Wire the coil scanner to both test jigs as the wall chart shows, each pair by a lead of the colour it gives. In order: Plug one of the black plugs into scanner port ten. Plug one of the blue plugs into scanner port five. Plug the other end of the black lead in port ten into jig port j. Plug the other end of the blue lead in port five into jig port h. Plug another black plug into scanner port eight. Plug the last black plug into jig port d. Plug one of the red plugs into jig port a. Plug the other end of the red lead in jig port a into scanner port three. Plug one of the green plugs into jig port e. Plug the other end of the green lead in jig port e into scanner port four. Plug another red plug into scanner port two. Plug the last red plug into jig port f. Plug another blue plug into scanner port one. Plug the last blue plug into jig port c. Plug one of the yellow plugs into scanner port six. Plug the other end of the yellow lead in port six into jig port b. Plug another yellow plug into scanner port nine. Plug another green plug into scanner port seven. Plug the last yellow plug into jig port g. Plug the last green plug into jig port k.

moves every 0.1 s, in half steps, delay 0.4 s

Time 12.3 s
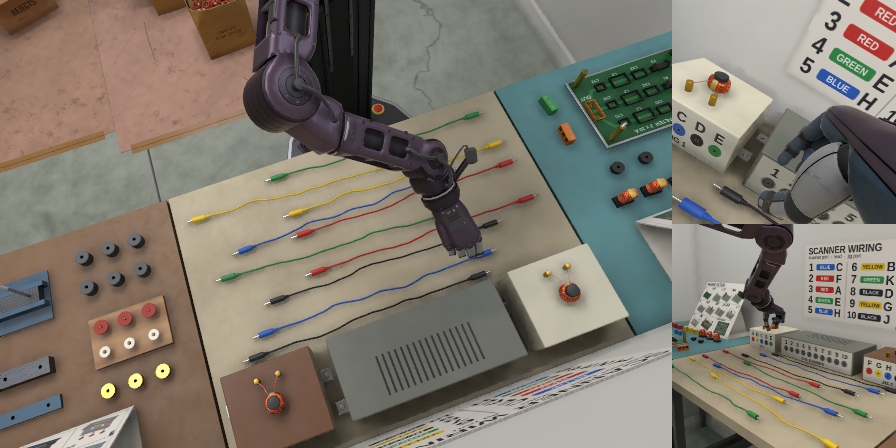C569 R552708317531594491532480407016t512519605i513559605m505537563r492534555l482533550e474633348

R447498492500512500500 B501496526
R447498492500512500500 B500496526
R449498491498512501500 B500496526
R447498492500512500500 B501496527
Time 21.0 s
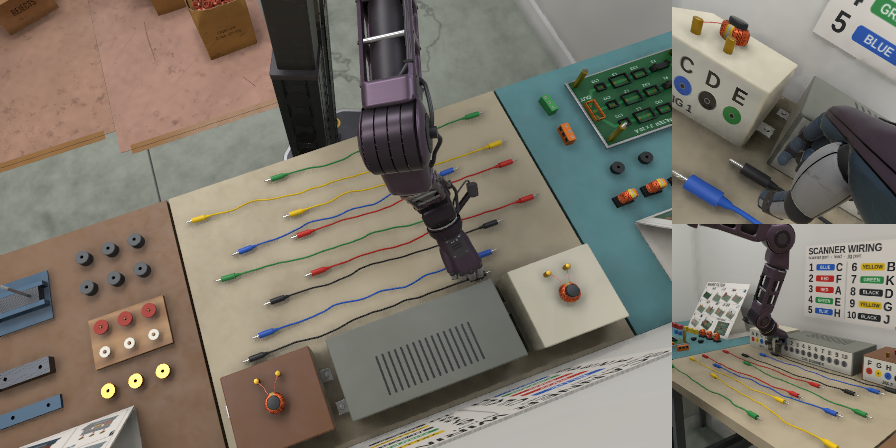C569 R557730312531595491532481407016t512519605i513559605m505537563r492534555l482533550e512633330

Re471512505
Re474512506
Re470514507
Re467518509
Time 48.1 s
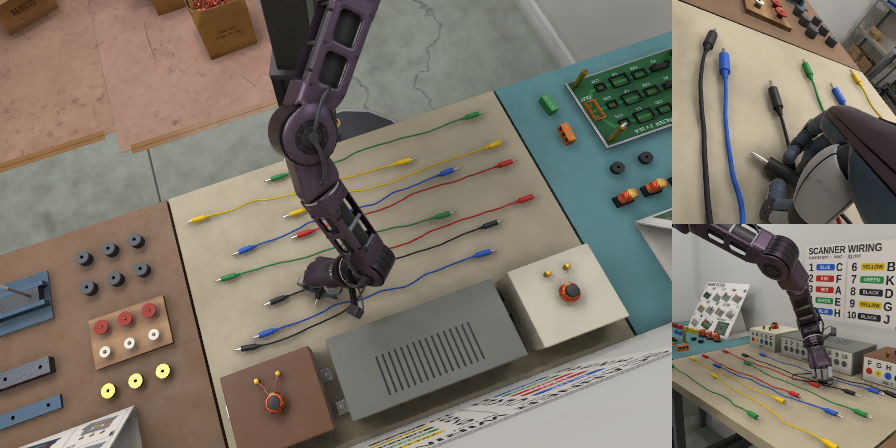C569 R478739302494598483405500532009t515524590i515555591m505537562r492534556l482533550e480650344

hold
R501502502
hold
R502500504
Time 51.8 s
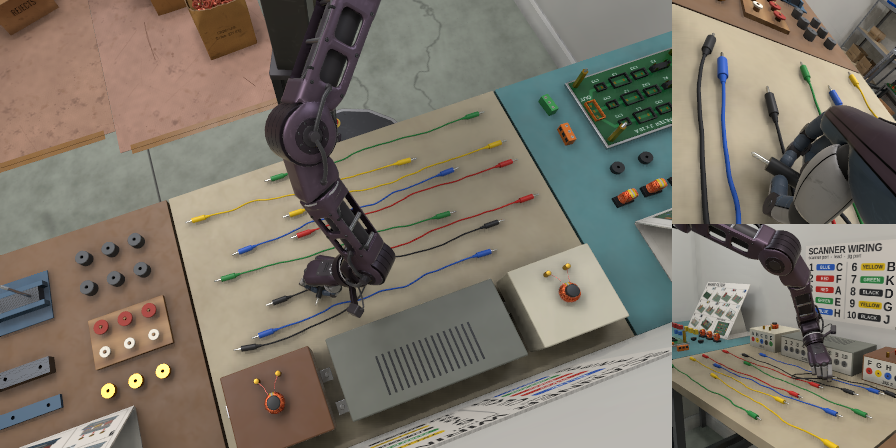C569 R478737302494598483405500532002t515528590i515548592m505537554r492535548l482534544e479647342

hold
hold
R502498499499498498500
R501498497499494494500
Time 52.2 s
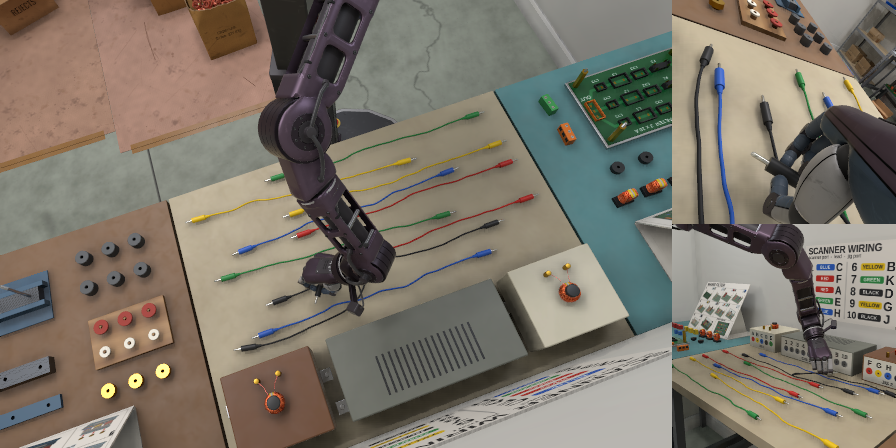C569 R478733302494598483405500532002t514528590i515548592m505536556r491534550l482534545e478643341

R503498496500490491500
R506498493499486489500
R509498491499480485500
R510498489499476483500
R510496489500474480500e473500517
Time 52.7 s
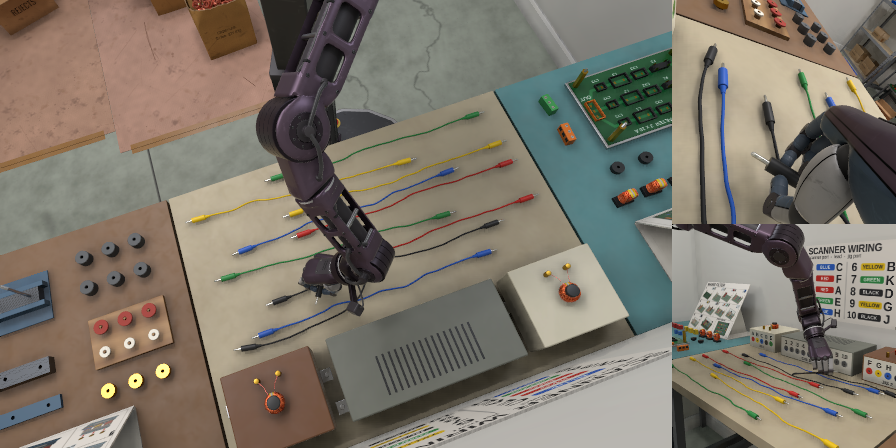C569 R478733301497598483405502530002t514528590i515548592m505536556r491534550l482534546e477642341

R509496487500474480500e468510526
R509496487500476480500e467516529
R509498487500476480500e473518526
R511498486500474480500e475520527
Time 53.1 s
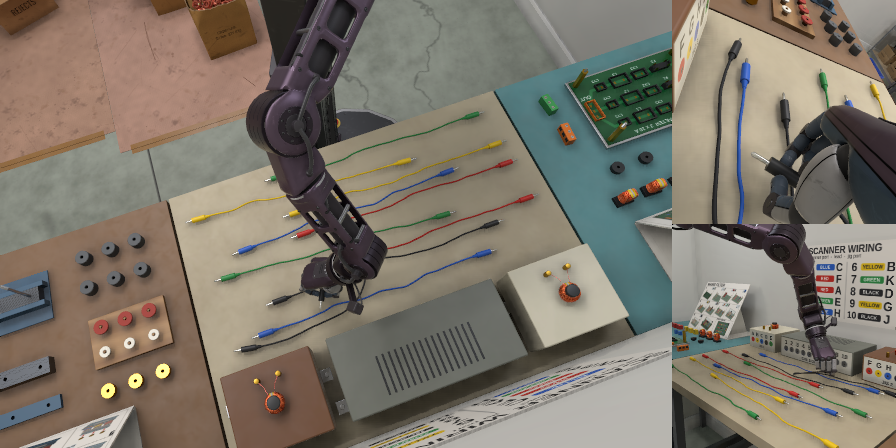C569 R480733299509598483402512517002t514528590i515548592m505536556r491534550l482534546e474640342

R511498486500474480500e478522528
R511498486498474481500e482524526
R511498486498476481500e485524525
R510498484499478483500e492526521
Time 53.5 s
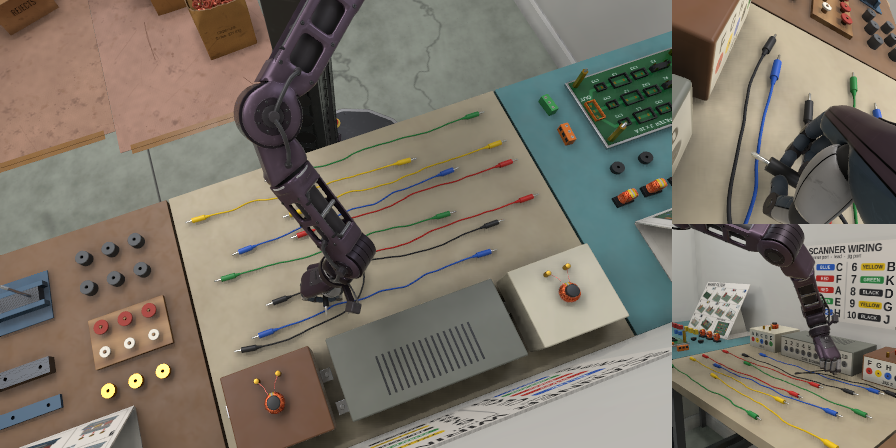C569 R482733296525596487403525501002t514528590i515548592m505536556r491534550l482534546e468642347

R510500484499480485500e500528518
R509500482499486489500
R511502481499492494500e516522501
R509502482
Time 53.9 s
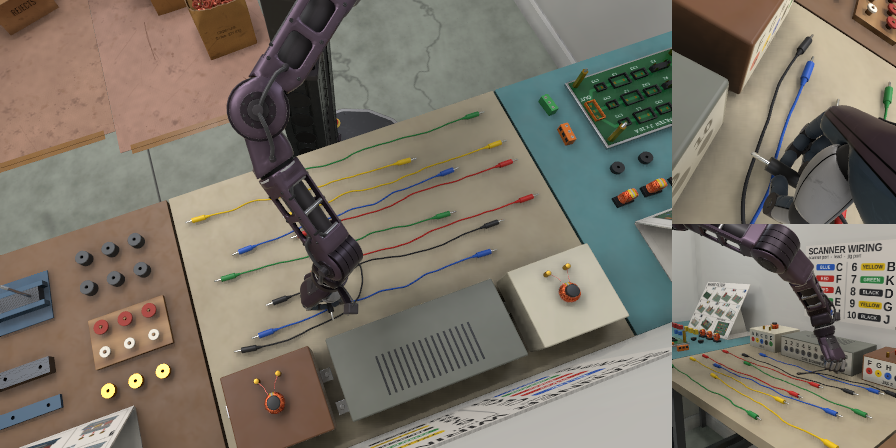C569 R485733293538592492408537484002t514528590i515548592m505536556r491534550l482534546e464646352

R507502488
hold
hold
hold
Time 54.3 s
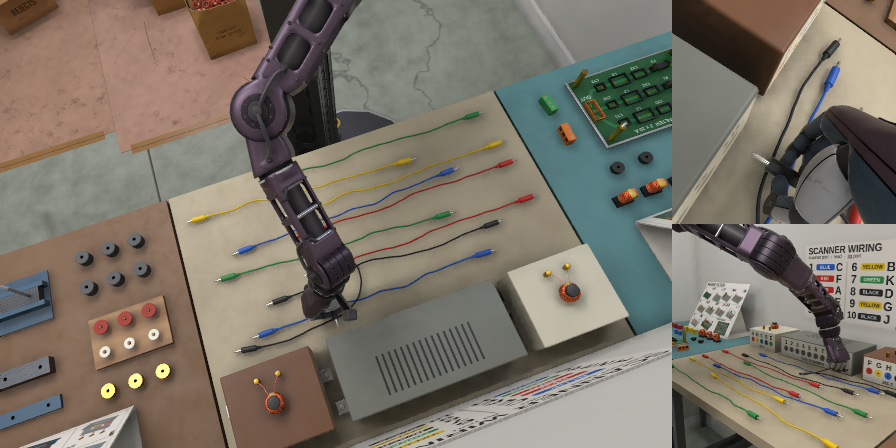C569 R487733289545589495413543477002t514528590i515548592m505536556r491534550l482534546e465650354

hold
R504500498
R506500495
R507500492
R506500493
R504498494
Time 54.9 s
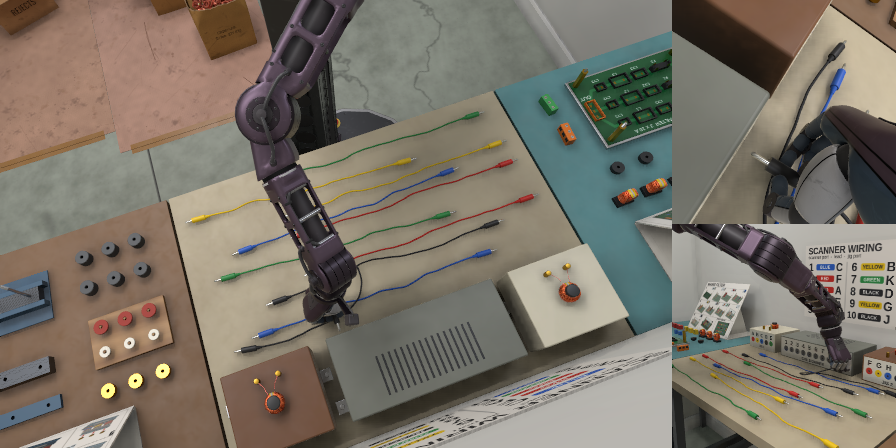C569 R487733288545589495413543477002t514528590i515548592m505536556r491534550l482534546e467651353

R504498494
R505498496
R505498496
R503498496
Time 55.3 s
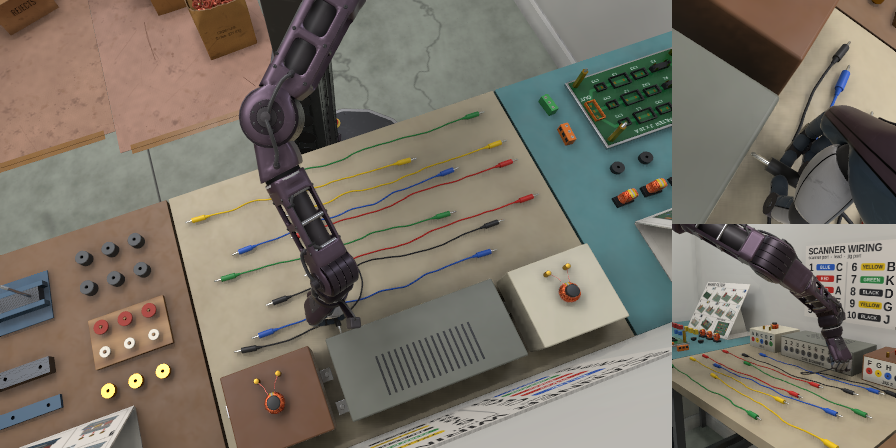C569 R488734287545589495413543477002t514528590i515548592m505536556r491534550l482534546e468652352

R503498496
R505498496
R505498496
R505498496
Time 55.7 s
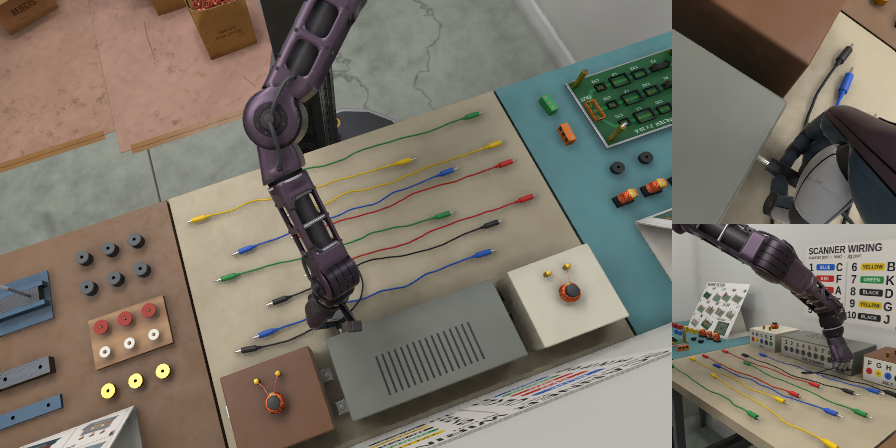C569 R488733285545589495413543477002t514528590i515548592m505536556r491534550l482534546e469652351

R502498504
hold
R502498504
hold
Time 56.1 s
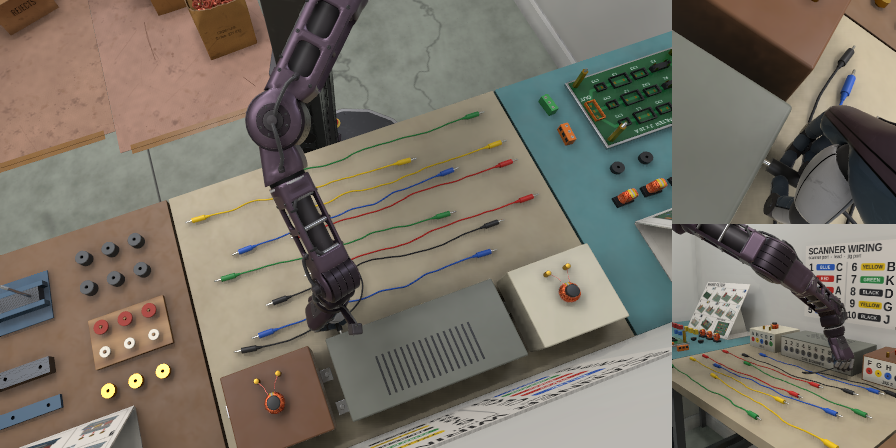C569 R488733284545589495413543477002t514528590i515548592m505536556r491534550l482534546e471652351

hold
hold
hold
Rt501504499i501496498
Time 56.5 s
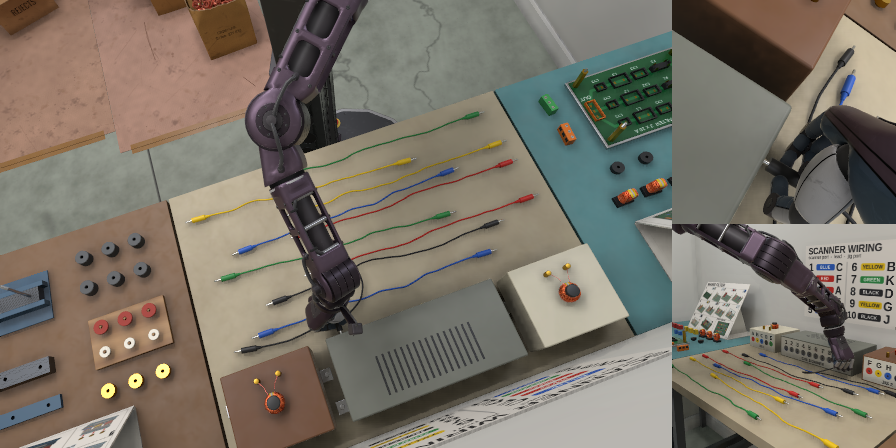C569 R488733284545589495413543477002t514528590i515548592m505536556r491534550l482534546e470652351

Rt501506498i501494497m500501499r500501499l501501499
Rm500501498r500501498
Rl500501498
Ri501494497m500500498r500501498
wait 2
R503500501
R504500498
R505498496
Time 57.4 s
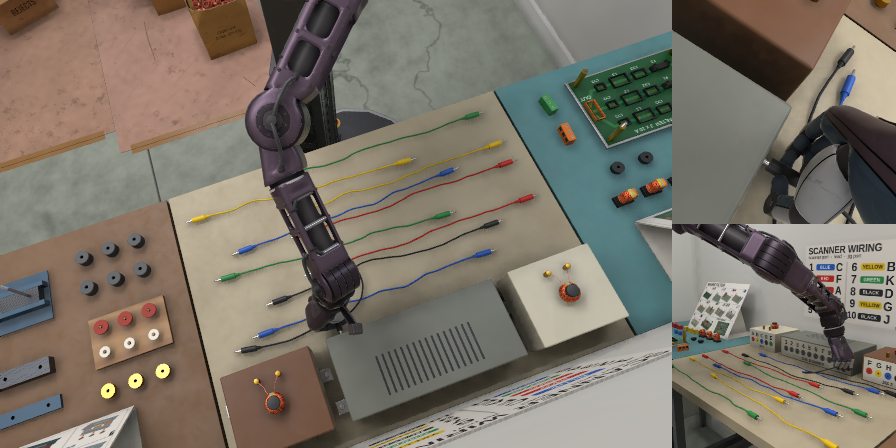C569 R488733284545589495413543477002t514528590i515548592m505537554r491536548l482535544e470652351

R505498496
R505498496t502507497i501493497m500501499r500500499l500500499
Rt503508496i502492496
Rt503510495i502490495
Rt503511495i502489494
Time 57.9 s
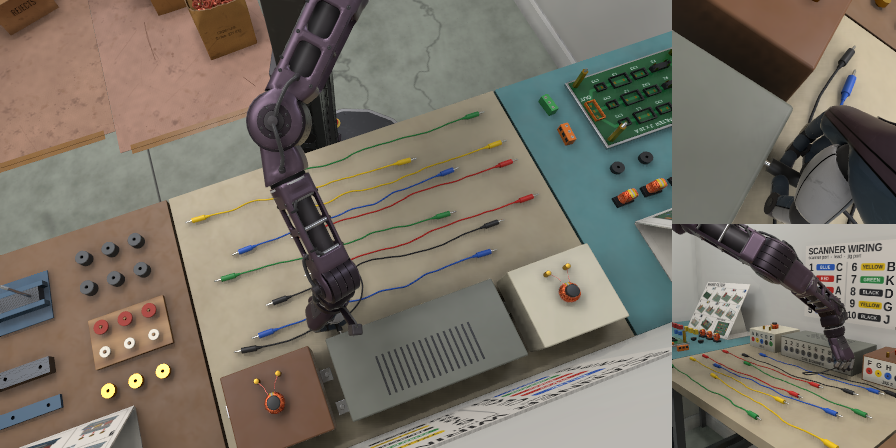C569 R488733284545589495413543477002t514528590i515548592m505537553r491536548l482535543e471652350

Rt503512494i502488493
hold
R505498497i501488492
R505498496t502511495i502489494
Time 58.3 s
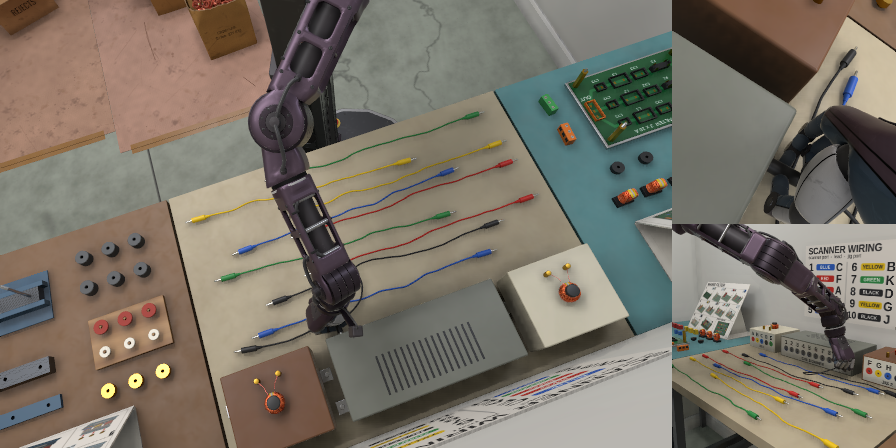C569 R489734283545589495413543477002t514529590i516548592m505538552r491536547l481535543e471653350

R506498493t502512494i502488493
R506498493
Rt503512494i500488492
hold
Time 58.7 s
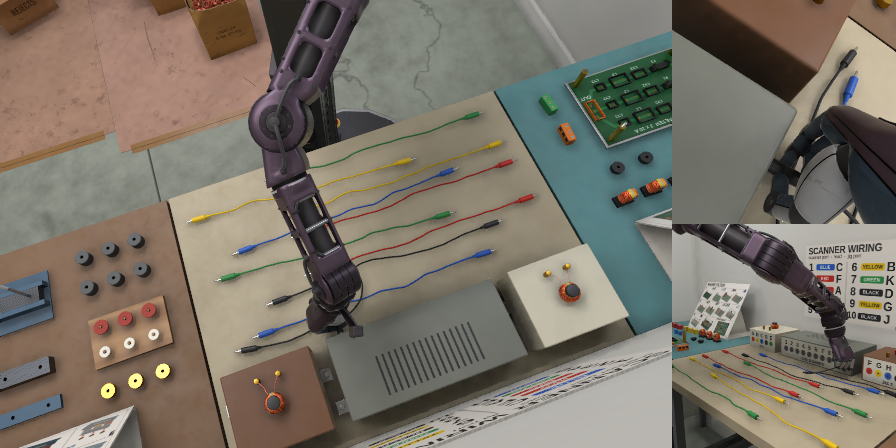C569 R489734283545589495413543477001t515529590i515547592m505538552r491536547l481535543e472653350

hold
R506496495
R508496494
R510496493
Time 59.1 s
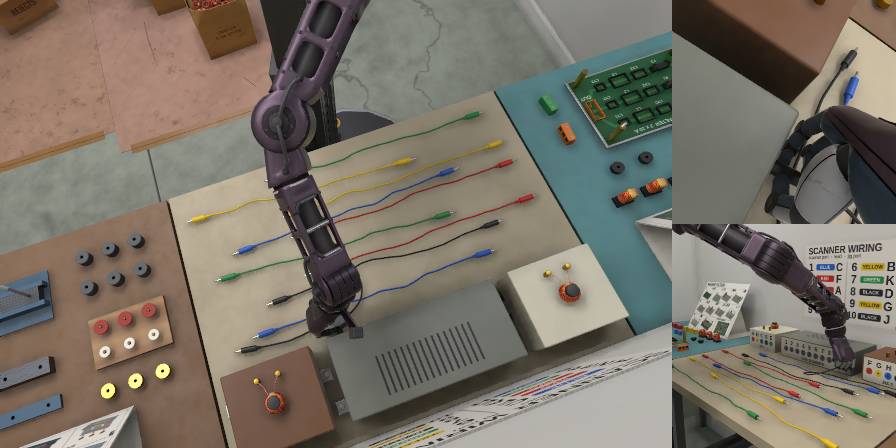C569 R489734283545589495412543477001t514529590i517547592m505538552r491536547l481535543e473653350

R509496491
R510496489
R510496489
R510498489
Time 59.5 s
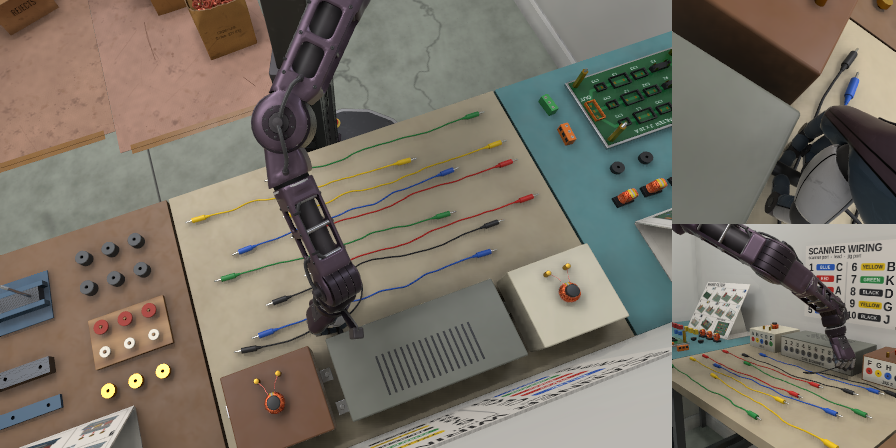C569 R489733283545589495412543477001t514529590i516547592m505538552r491536547l481535543e473653349

hold
hold
hold
R507496497
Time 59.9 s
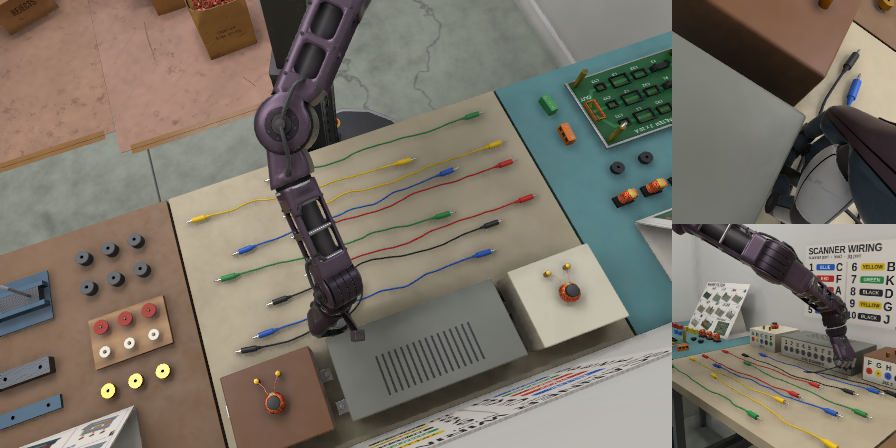C569 R489733282545589495412543477001t514529590i516547592m505538552r491536547l481535543e474653349

R505496497
R506496499
Rt505512494i502488493
hold
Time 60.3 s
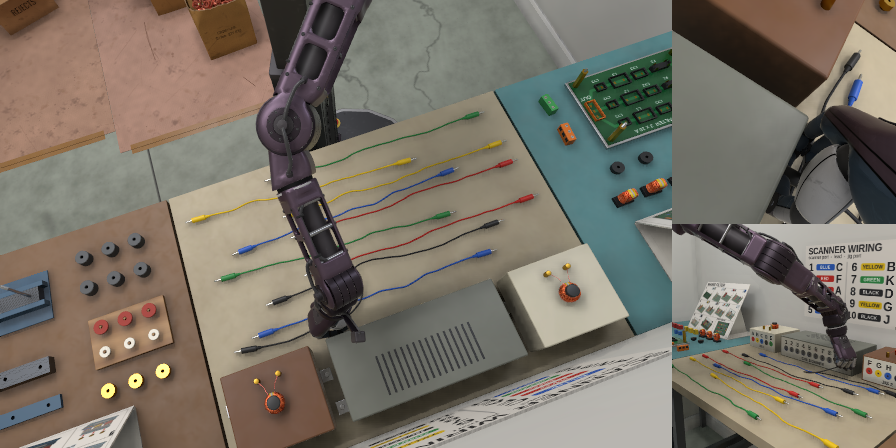C569 R489733281545589495412543477001t513529590i516547592m505538552r491536547l481535543e475653348

hold
R504498500
hold
hold
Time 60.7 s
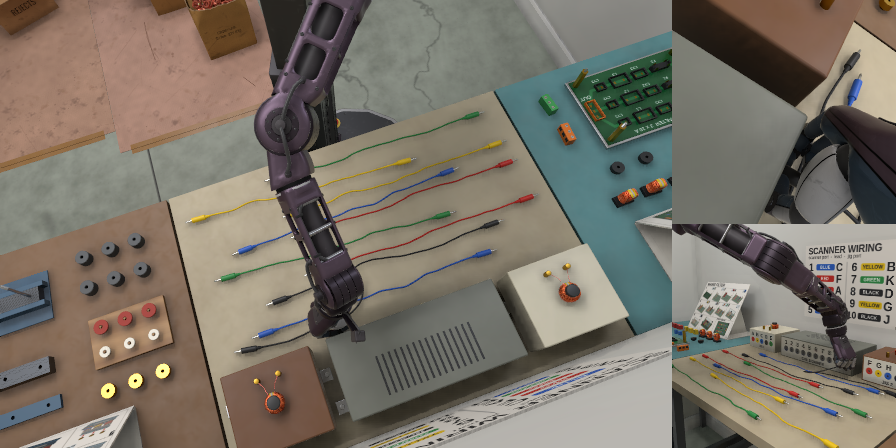C569 R489733282545589495412543477001t514529590i516547592m505538552r491536547l481535543e474653349

R504496500
hold
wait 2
R504498503
R503498505
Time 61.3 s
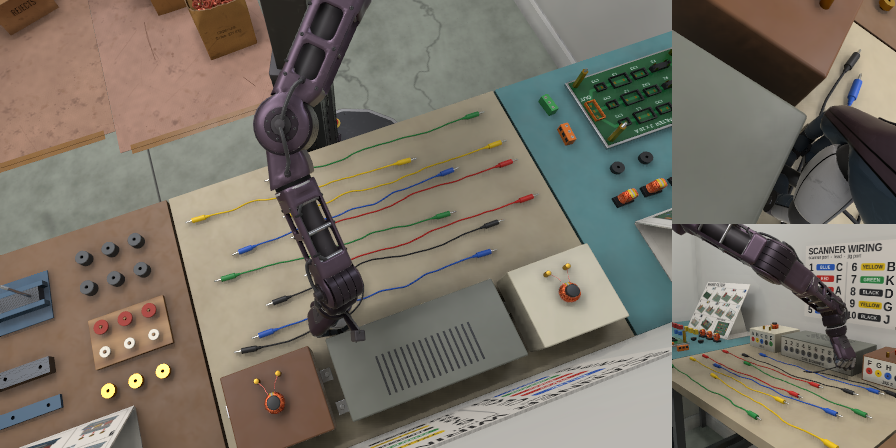C569 R489733282545589495413543477001t515529590i515547592m505538552r491536547l481535543e474653349

R503496505
hold
hold
hold
hold
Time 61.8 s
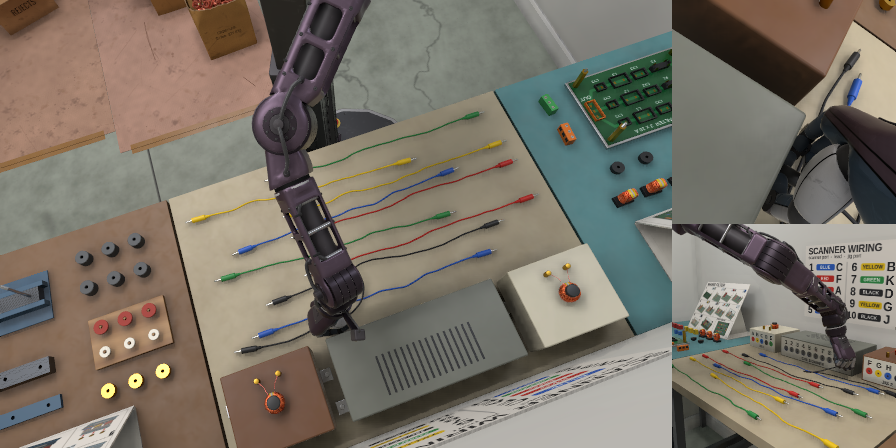C569 R489733282545589495413543477001t516529590i515547592m505538552r491536547l481535543e473653349

R503498505
R501498506
hold
hold
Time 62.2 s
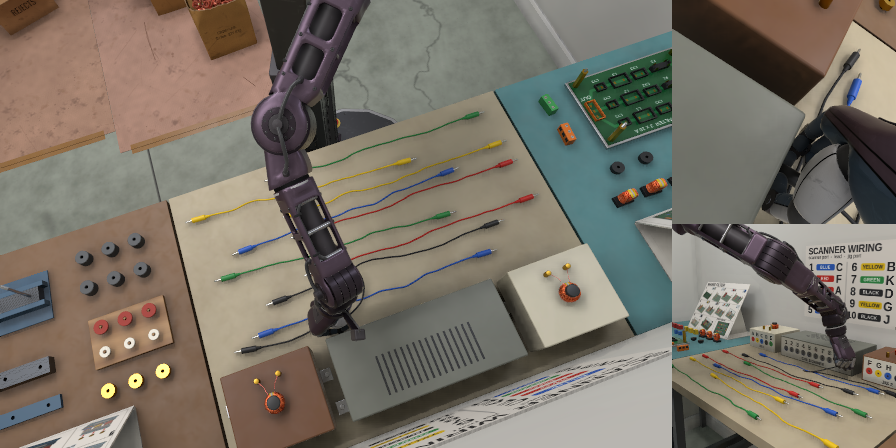C569 R489733282545589495413543477001t516529590i515547592m505538552r491536547l481535543e473653349

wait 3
Rt500506498i501494497
Rt499500500i500499500
Rt500498500i500502500
Rt501496500i500504500
Rt501495501i500504499
R502498504t500496500
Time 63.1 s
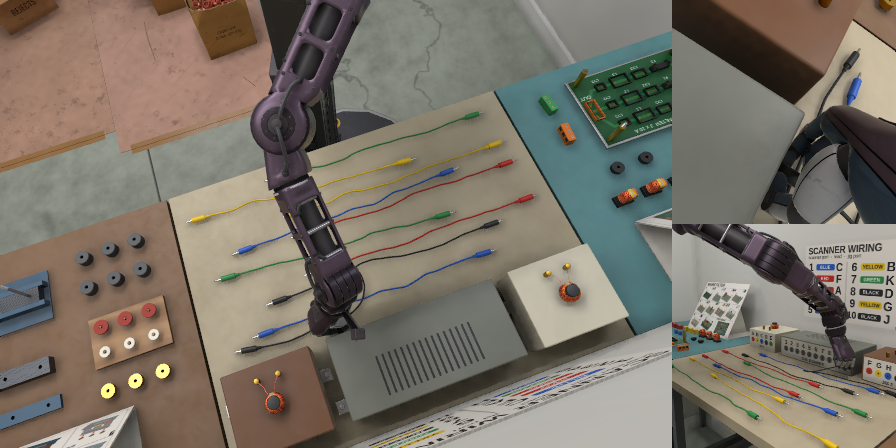C569 R489733282545589495413543477001t516529590i515548592m505538552r491536547l481535543e472653350

Rt499499500i499503500m500499502r500500501l500500501
Rm500500505r500497503l501499504
Rt498501500m500500505r500498505l501499503
Ri500501500m500500505r500499503l501499505
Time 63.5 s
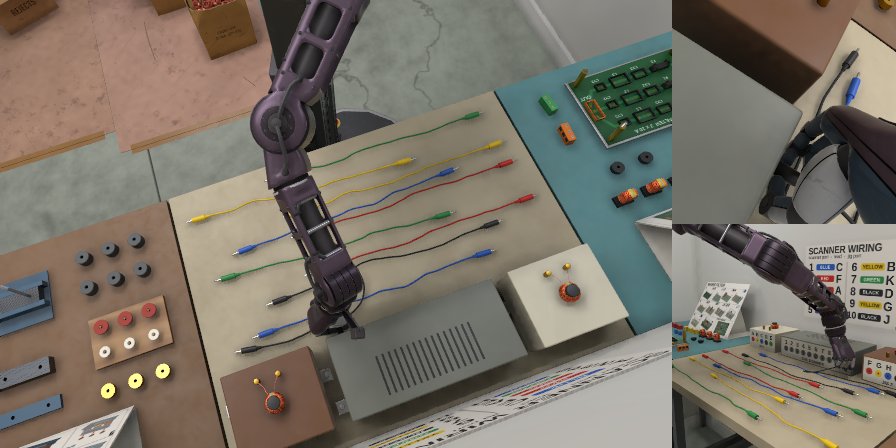C569 R489733283545589495413543477007t517525590i515551592m505538552r491536547l481535543e472653350

Rm500500504r500500502
Rm500499504r500501503l500499503
Rm500499503l500499502
R501496502r500501503l500500501
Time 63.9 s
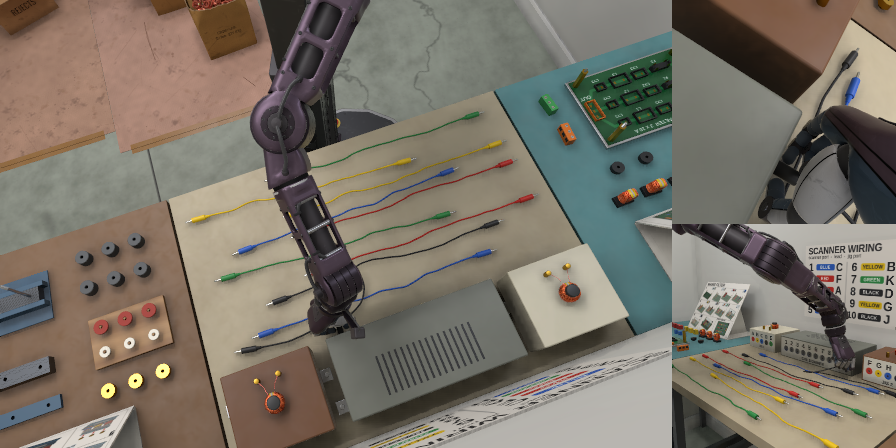C569 R489733283545589495413543477009t516524590i514554592m505538556r491534550l482534545e472653350

R497490504m500500501r500500502l500500501
R493480503
R488464508500498500500
R490454511498494501500e468488517
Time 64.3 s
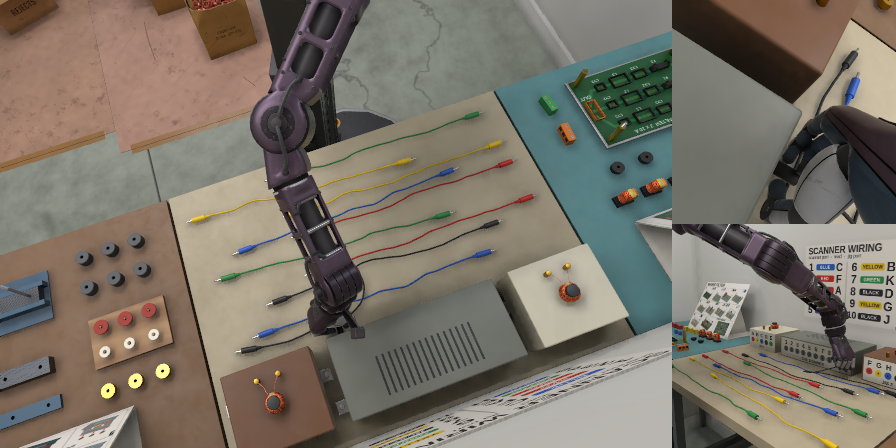C569 R489733283545589495413543477009t515524591i515555592m505537561r491534553l482533549e472653350

R505458520495484503500e467500529
R526470527493474503500e472512533
R543478535491466504500e478518533
R550484536491466504500e483520530
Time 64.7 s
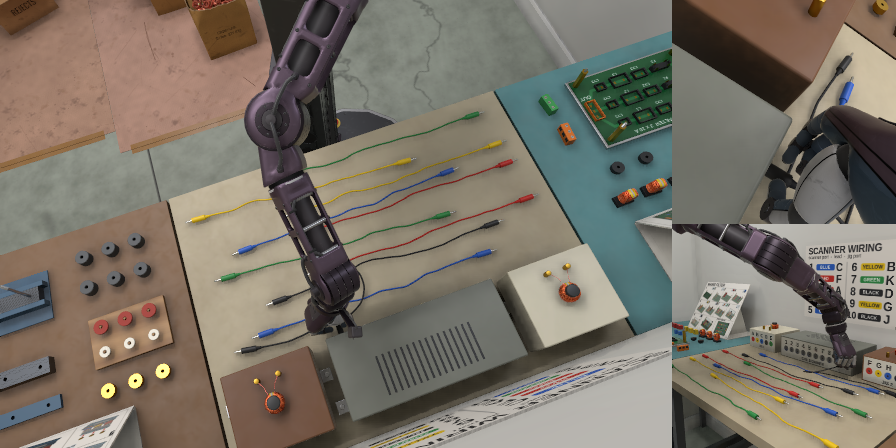C569 R488730283545589495413543477009t515524591i515555592m505537562r492534555l482533550e469650350

R549486534491466504500
R549488534491466504500
R548486532491466504500e491510518
R549488534491466504500e495520522
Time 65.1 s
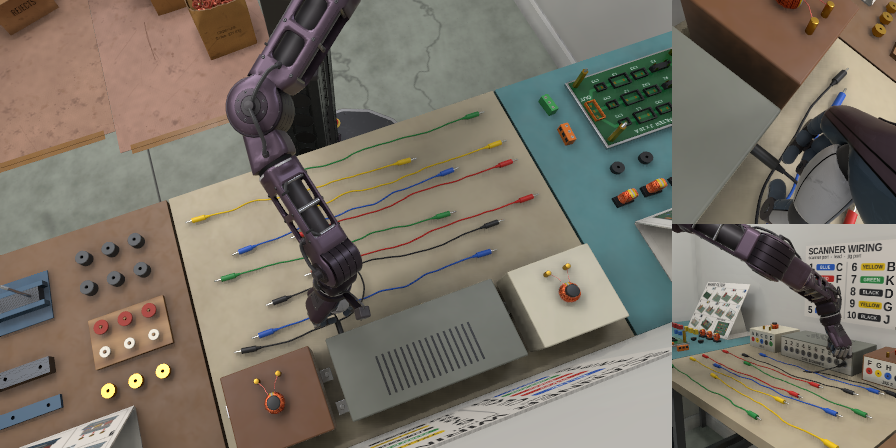C569 R491723287544590498416540462009t515524591i515555592m505537562r492534555l482533550e463651356

R549488534491466504500
R549488534491466504500
R549488534491466504500
R549488534491466504500e500508509
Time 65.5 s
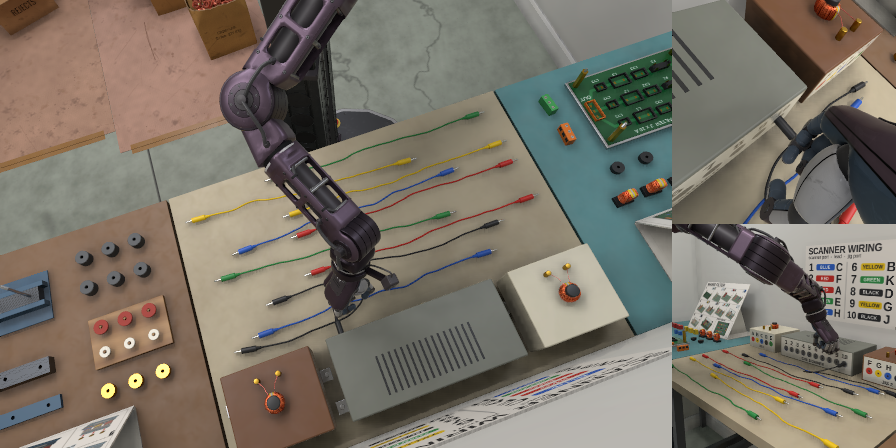C569 R500721294541591502426534442009t515524591i515555592m505537562r492534555l482533550e460653360

R549488534491466504500e502518514
R551486533491466504500
R555492532491466504500
R558500530492466506500
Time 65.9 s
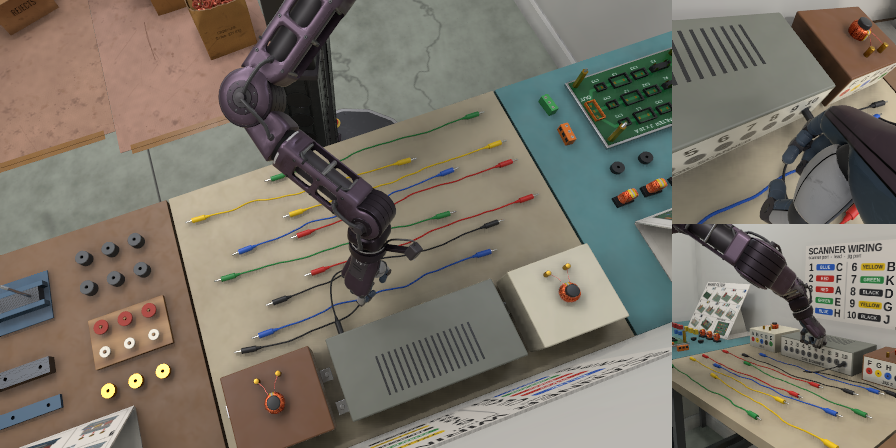C569 R510718300537593505440528425009t515524591i515555592m505537562r492534555l482533550e459654363

R567508526491466504500
R573512523491466504500
R575516522491466504500
R575518522491466504500
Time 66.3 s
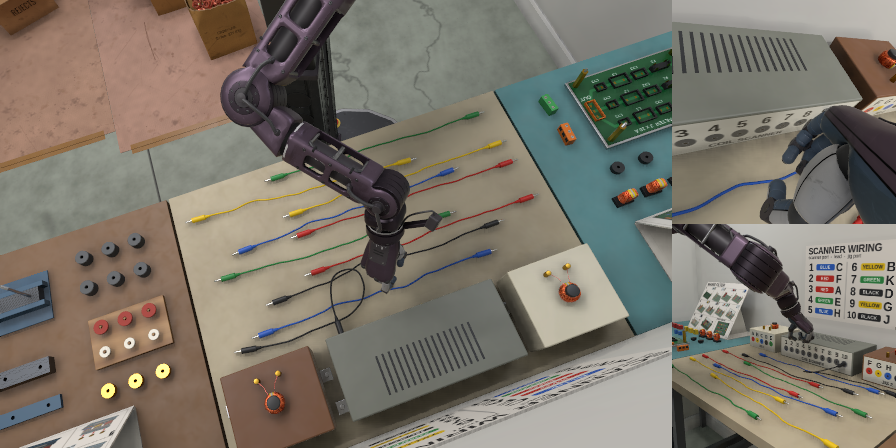C569 R519716307533594507458521411009t515524591i515555592m505537562r492534555l482533550e459657365

R575518522491468504500e538512473
R575518522491466504500
R574518520491466504500
R574518520491466504500
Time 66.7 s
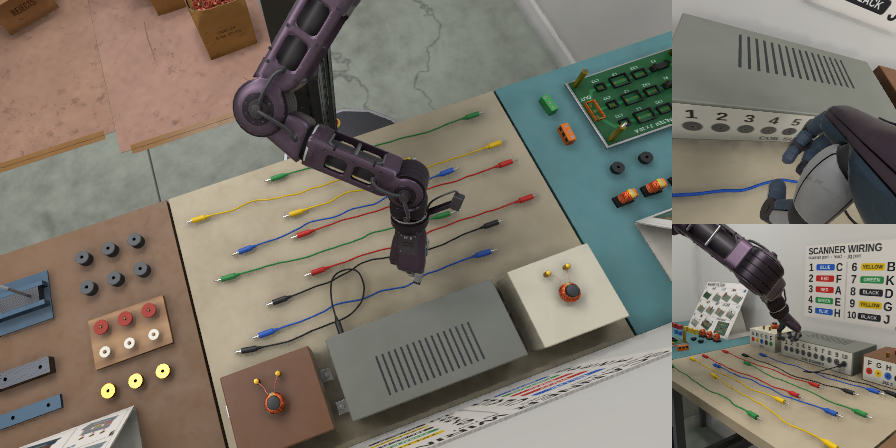C569 R532719311528596508479514403009t515524591i515555592m505537562r492534555l482533550e464659362

R575516522491466504500
R575516522491468504500
R567522519491472504500e548510480
R556528516493476503500
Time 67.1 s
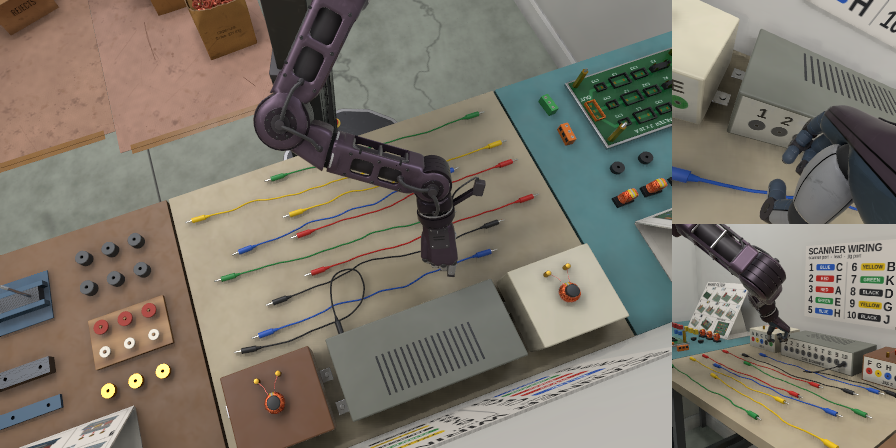C569 R546723316523597508501508400009t515524591i515555592m505537562r492534555l482533550e472662357

R534534511496484502500
R517538508498492501500
R504534505
R501526502
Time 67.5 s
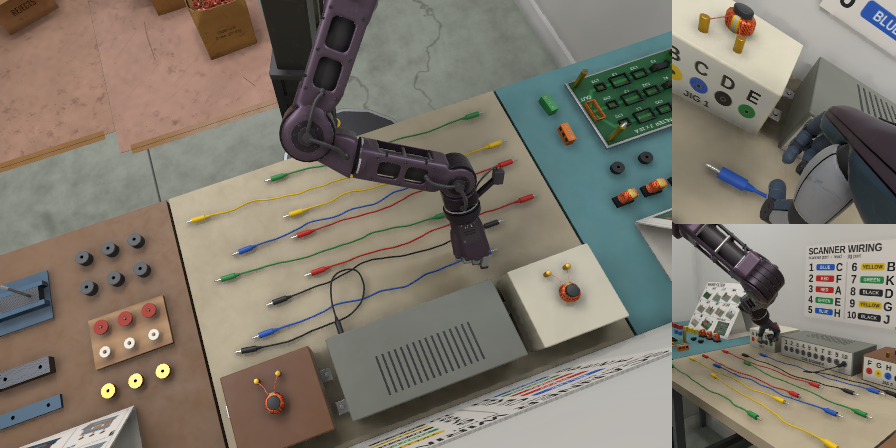C569 R560726320518598506522502402009t515524591i515555592m505537562r492534555l482533550e481665353

R500514500500500500500
R501506502
hold
hold
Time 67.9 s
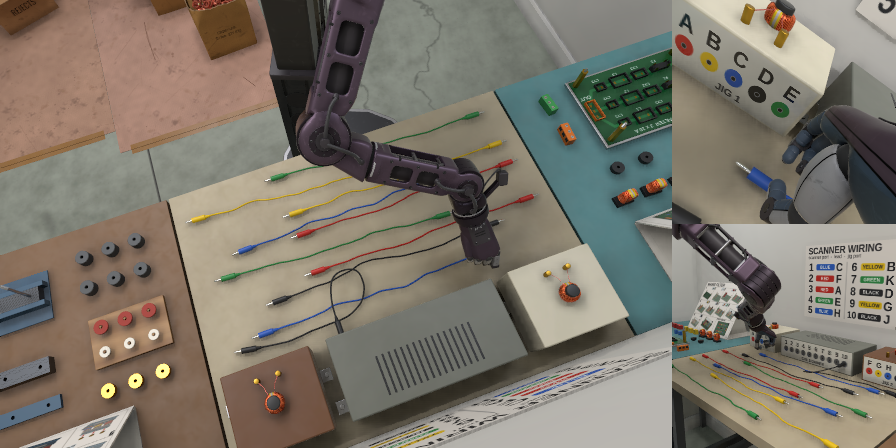C569 R564733321517598505529500404009t515524591i515555592m505537562r492534555l482533550e486668354

R499502503
R499506503
R499512503
R499516503
R500516504
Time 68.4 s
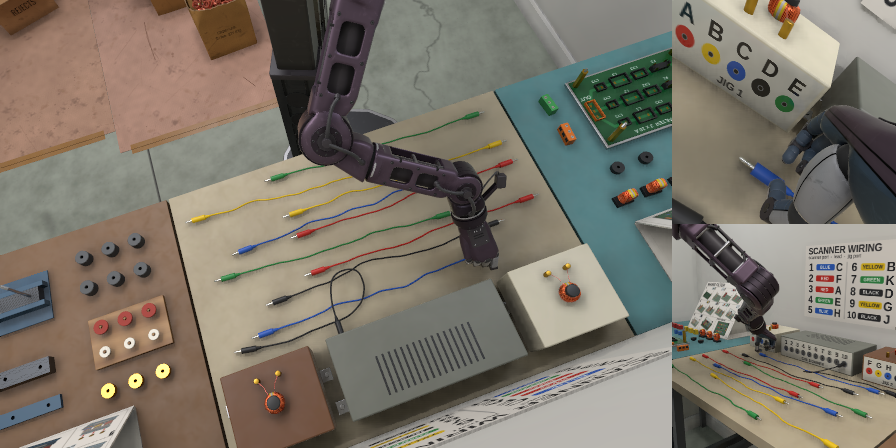C569 R564735321517598506529500404009t515524591i515555592m505537562r492534555l482533550e487669354

R500514504
R502512504
R501508502
hold
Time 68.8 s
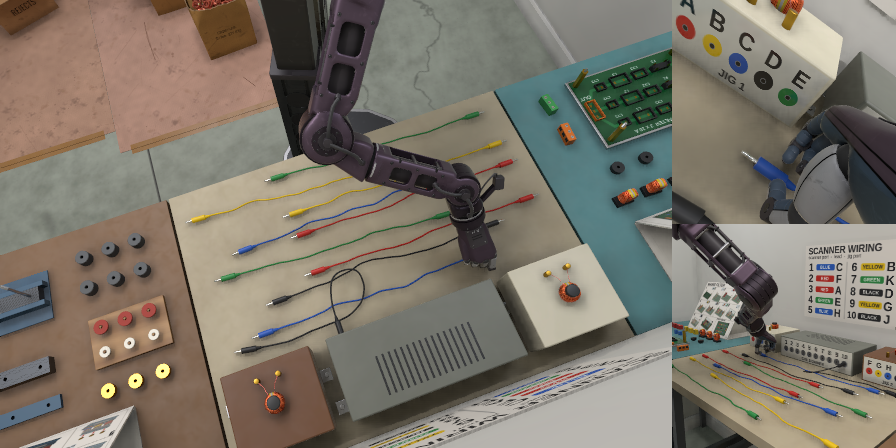C569 R564738321517598506529500404009t515524591i515555592m505537562r492534555l482533550e487670355

hold
R501500502
hold
hold
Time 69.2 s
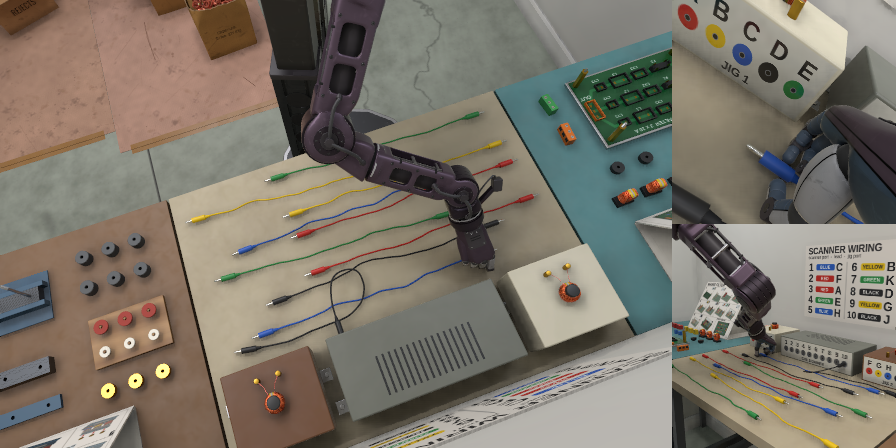C569 R564740321517598506529500404009t515524591i515555592m505537562r492534555l482533550e488671357

R501502502
R501504502
R501504502
R501504502
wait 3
